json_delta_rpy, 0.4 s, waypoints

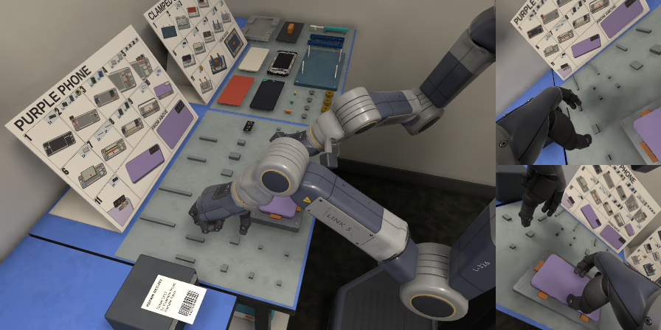R 445 2 44, 2 0 -100, 100 0 2, 43, tips 15 18 124, 23 75 125, 6 76 125, -10 40 67, -22 39 60. L 529 162 58, -1 0 -100, -100 0 1, 62, tips 15 -9 125, 23 -85 125, 6 -86 126, -10 -40 66, -22 -39 60. Base. Camera 346 537 636, 23 -67 -71, -95 -30 -3

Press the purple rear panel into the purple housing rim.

{"right": {"position": {"x": 0.1, "y": -0.3, "z": -0.3}, "grip": 0.36, "thumb": {"thumb_x": 0.0, "thumb_y": 6.7, "thumb_z": -0.4}, "index": {"index_x": 0.4, "index_y": -3.5, "index_z": -0.4}, "middle": {"middle_x": 0.0, "middle_y": -3.9, "middle_z": -0.5}, "ring": {"ring_x": 0.0, "ring_y": 0.0, "ring_z": -3.3}, "little": {"little_x": 0.4, "little_y": 0.4, "little_z": -2.7}}, "left": {"position": {"x": 0.1, "y": 0.0, "z": 0.0}, "grip": 0.65, "thumb": {"thumb_x": -0.1, "thumb_y": -0.1, "thumb_z": 0.0}, "index": {"index_x": 0.0, "index_y": -0.2, "index_z": 0.0}, "middle": {"middle_x": 0.0, "middle_y": -0.3, "middle_z": 0.0}, "ring": {"ring_x": 0.0, "ring_y": 0.0, "ring_z": -0.2}, "little": {"little_x": 0.1, "little_y": 0.0, "little_z": 0.3}}, "base": {"forward": 0.1, "left": 0.1, "turn_left": 0.0}}
